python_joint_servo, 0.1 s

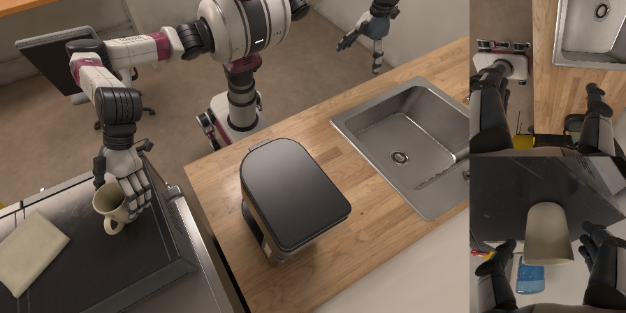R joints 151 68 48 87 -104 -88 -25, 557 -615 1191, 33 -47 -82, 82 58 0, 107, tips 0 -63 145, 23 62 147, 0 62 147, -23 62 146. L joints 156 44 50 108 130 87 48, 448 240 1182, 0 0 -100, 100 -1 0, 126, tips 0 76 145, 23 -74 147, 0 -74 147, -23 -74 147. Torso joints 210. Camera 886 -437 1723, -47 20 -86, 46 88 -5
right.servo_j([2.640, 1.181, 0.831, 1.519, -1.819, -1.539, -0.428])
right.gripper.move(0.107)
right.move_thumb(0.000, -0.063, 0.145)
right.move_index(0.023, 0.062, 0.147)
right.move_middle(0.000, 0.062, 0.147)
right.move_ring(-0.023, 0.062, 0.146)
left.servo_j([2.721, 0.760, 0.873, 1.891, 2.275, 1.512, 0.835])
left.gripper.move(0.126)
left.move_thumb(0.000, 0.076, 0.145)
left.move_index(0.023, -0.074, 0.147)
left.move_middle(0.000, -0.074, 0.147)
left.move_ring(-0.023, -0.074, 0.147)
torso.move(0.210)

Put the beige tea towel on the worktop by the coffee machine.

right.servo_j([2.691, 1.151, 0.843, 1.515, -1.787, -1.601, -0.439])
right.gripper.move(0.108)
right.move_ring(-0.023, 0.062, 0.147)
